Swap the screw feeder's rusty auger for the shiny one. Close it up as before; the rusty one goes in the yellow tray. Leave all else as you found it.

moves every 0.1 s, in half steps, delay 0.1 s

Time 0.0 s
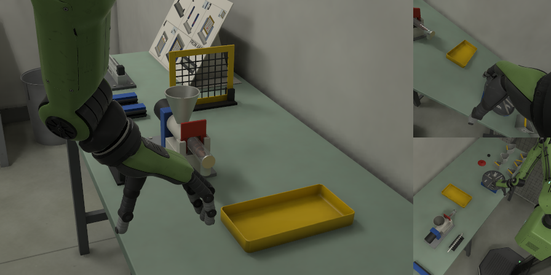C527 R484611405502600500593498537096t515488623i521606624m504606625r487607622e468502355

hold
R500494500e500494500
R500482500e500482500
R500464500e497468496
R500450500e495458493
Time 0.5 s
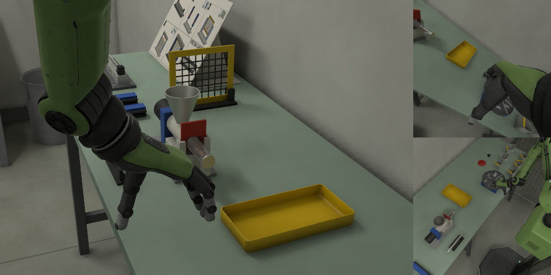C527 R484610405502600500593498537096t515488623i521606624m504606625r487607622e468500355

R500444500e492454489
R500446500e495456491
R500452500e498456498
R500464500e508456511
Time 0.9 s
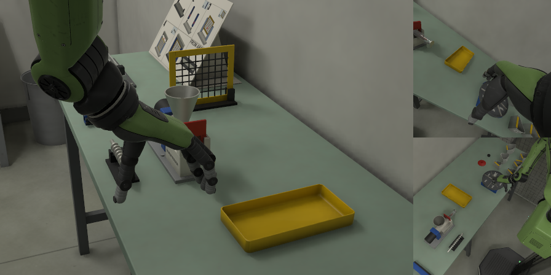C527 R484597405503600501593497537096t515488623i521606624m504606625r487607622e467490354

R500482500e508474511
hold
hold
hold
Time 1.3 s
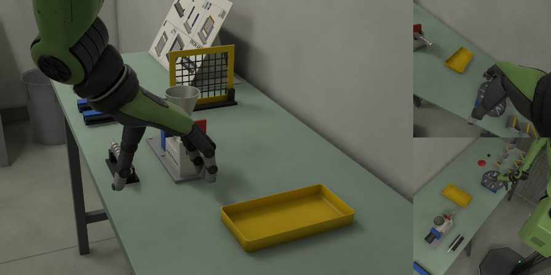C527 R484594405502600500593499537096t515488623i521606624m504606625r487607622e468484355

hold
hold
B500500504
B500500513
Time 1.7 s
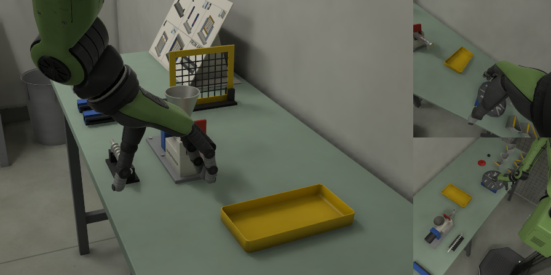C527 R484594405502600500593498537096t515488623i521606624m504606625r487607622e468484355

B500500525
B500500536
R501500504 B500500545
B500500554
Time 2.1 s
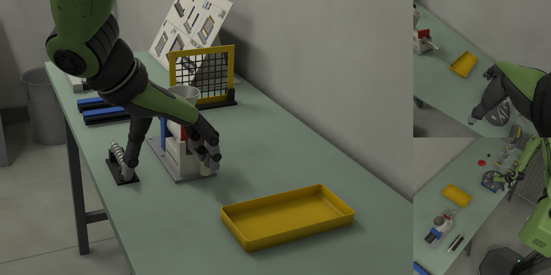C527 R486594414502600500590498544096t515488623i521606624m504606625r487607622e472484362

B500500562
R498498502 B500500569
B500500573
B500500577
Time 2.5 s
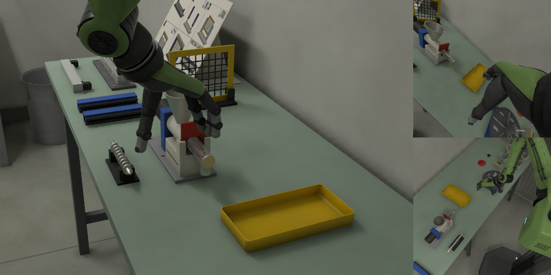C527 R486594438502600500580498560096t515488623i521606624m504606625r487607622e483484383

B500500580
B500500580
B500500579
B500500576
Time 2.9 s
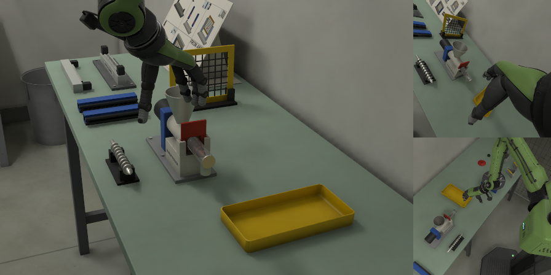C527 R482594462501600501565498576096t515488623i521606624m504606625r487607622e490484411

R500500500 B500500572
B500500566
B500500559
B500500550
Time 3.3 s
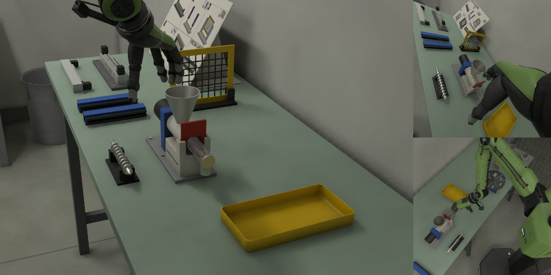C527 R470594489501600501545499589096t515488623i521606624m504606625r487607622e491484439

B500500541
B500500531
B500500520
R502500498 B500500509
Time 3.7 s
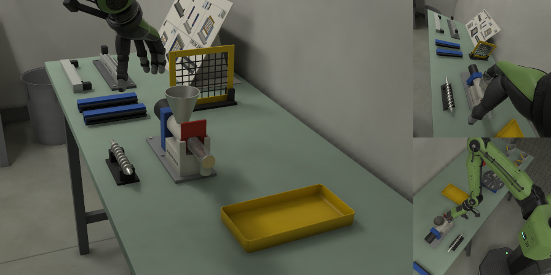C527 R463594501501600501535499594096t515488623i521606624m504606625r487607622e489484455

R501500496
hold
hold
hold
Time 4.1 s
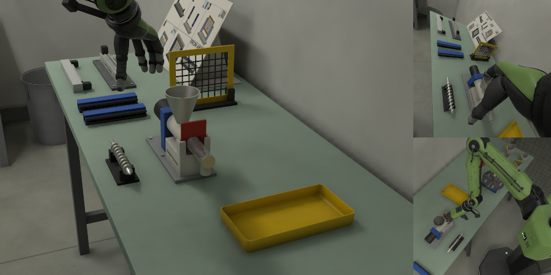C527 R462594501501600501534498594096t515488623i521606624m504606625r487607622e489484456

hold
R512500496504504497500
R527500490508510497500
R541504478512516498500
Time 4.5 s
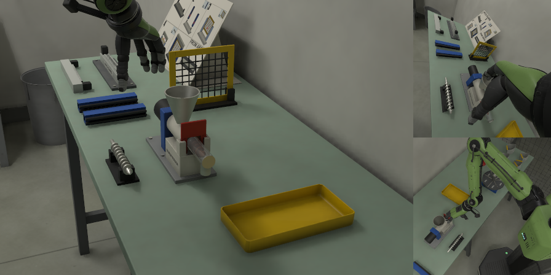C527 R464594501502600503536497593096t515488623i521606624m504606625r487607622e490485454

R551510464514524498500
R550514456514528498500
R544516455514530498500
R538520460514532498500
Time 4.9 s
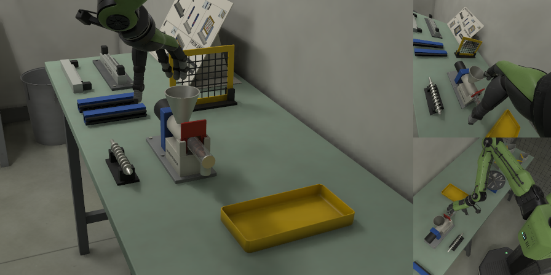C527 R474596494505599512552487584096t515488623i521606624m504606625r487607622e496500428

R535522466512532496500
R535522476512532496500
R534524487509534495500
R536528497505534495500
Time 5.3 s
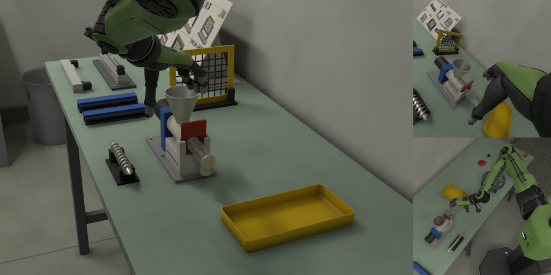C527 R483601488511598519570479568096t515488623i521606624m504606625r487607622e490527400

R536532509502534498500
R536534527498534500500
R535534545493532505500
R529530560487528508500
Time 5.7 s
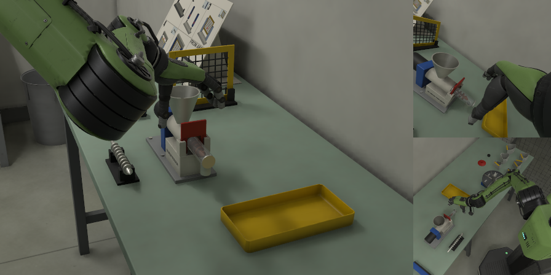C527 R491609491516597516585478548096t515488623i521606624m504606625r487607622e471561394

R523524569484522513500
R512514569484514515500
R503506558488508514500
R496502537492502511500
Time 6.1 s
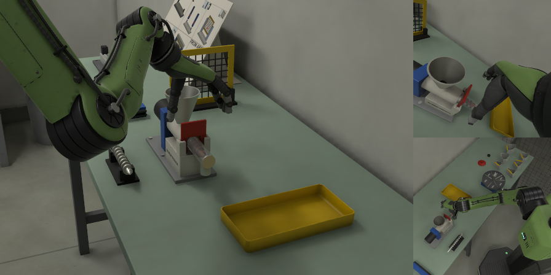C527 R494613505507600502592492537096t515488623i521606624m504606625r487607622e458583418

R493500519
R495498507498500502500
hold
R500500500
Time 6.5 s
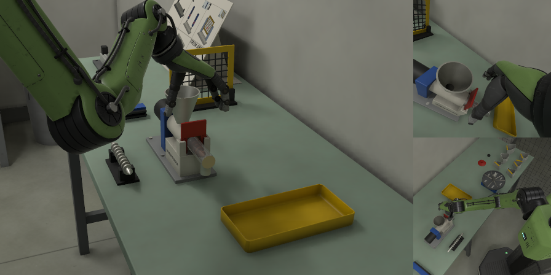C527 R493613509503600499593497537096t515488623i521606624m504606625r487607622e456586428

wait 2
Ri499500500m500493500r500499500
Ri497500500m500467494r500480501
Ri495500500m501444473r501448487
Ri495500500m502448456r502437457
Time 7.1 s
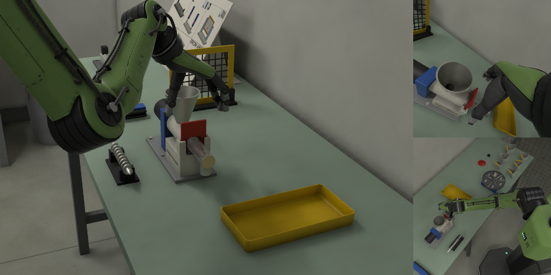C527 R493614509503600499593497537096t515488623i520606624m504596625r487602622e456586428

Rm502471460r502456447
Rm501491477r502484459
Rm501497492r501498485
Rm500499494r500500494
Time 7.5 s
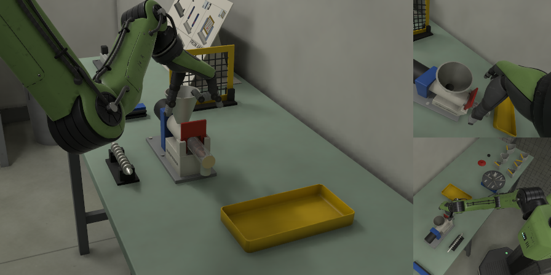C527 R493614509503600499593497537072t515488623i515605624m506544580r490540572e456585428

Rm500500496
hold
hold
hold
hold
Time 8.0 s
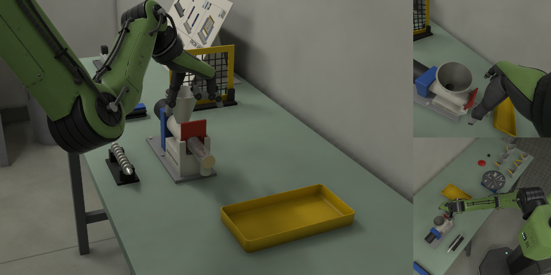C527 R493614509503600499593497537072t515488623i515605624m506543575r490540566e456585428

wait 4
R498514500500500502500t500503501i500492502
R498528502t500511502i500483502
R498536502503498504500t500511501
R496536503t500512500i500496500
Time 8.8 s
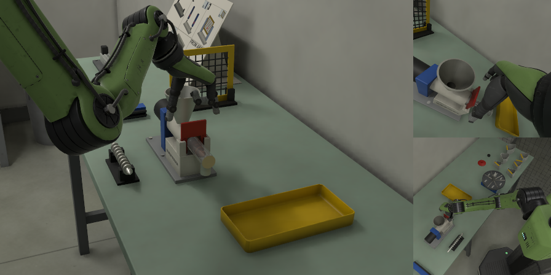C527 R493617509502600499593498537059t515494625i515593626m506543575r490540566e455586428

R496530501t500506500i500501500
R498520500500500502500t500508501i500490500m500500499r500500499
Rt500503500i500498500m500500499r501500500
R500502502t500510500i500493500r500500499
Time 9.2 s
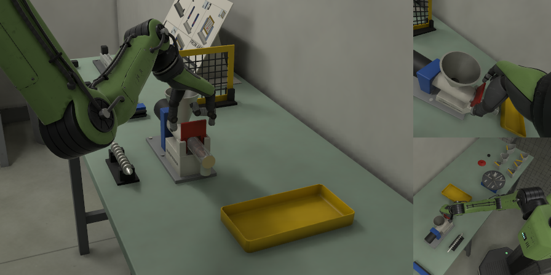C527 R492623510500600500593500538045t515504625i515586626m506544574r490540566e453587427

Rt501523498i501483499m500500497r500500497
Rt500498500i500502500m500500501r500500501
Rm500500501r500500501
Rt500490499i500509499
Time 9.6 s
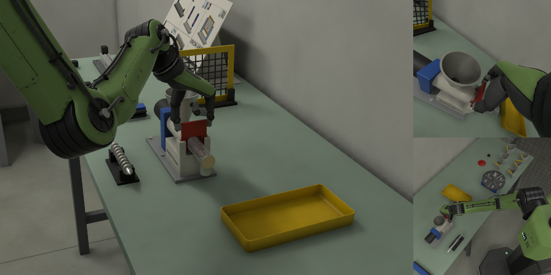C527 R492623510500600500593500538037t515511625i515583626m506543573r490540565e453587427

Rt500495499i500504499
Rt500507500i500493500
Rt500513500i500488500
Rt500513500i500488500
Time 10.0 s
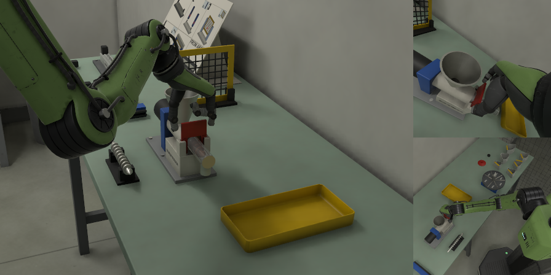C527 R492623510500600500593500538046t515505624i515588625m506543574r490540566e453587427

Rt500510500i500489500
Rt500501500i500497500
Rt500506499i501493499m500500498r500501498
Rt501510499i502489499m500500497r500500497
Ri501490499m500500497r500500497
Rt501513499i501488499m500500497r500500497
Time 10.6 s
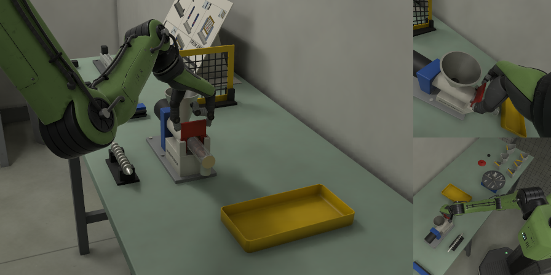C527 R492623510500600500593500538035t515512624i515580625m506544572r490541564e453587427

Rm500500497r500500497
Rm500500497
Rm500500497r500501497
hold
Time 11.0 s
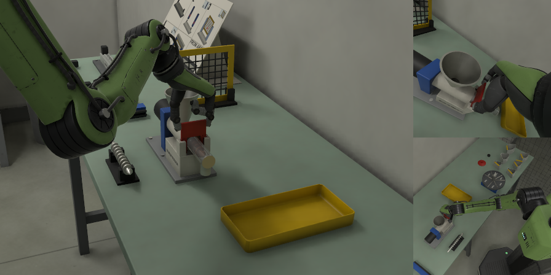C527 R492623510500600500593500538035t515512624i515580625m506544568r490540560e453587427

Rm500500497r500501497
hold
Rm500500497r500501498
R498500500
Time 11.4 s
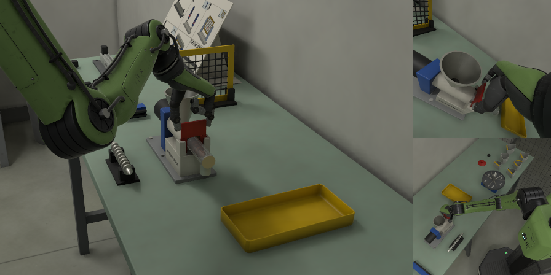C527 R492623510500600500593500538035t515512624i515580625m506544565r490542557e453587427

hold
Rm500501499r500501499
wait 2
R500478500498500498500
R500456502495500497500
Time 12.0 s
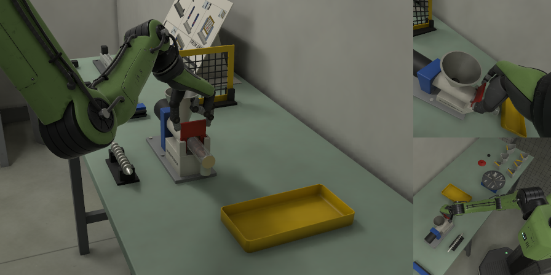C527 R492623510500600500593500538035t515512624i515580625m506545563r490543556e453587427

R498450502493500497500
R497456505494498499500
R494470513496496501500
R493484521500494500500
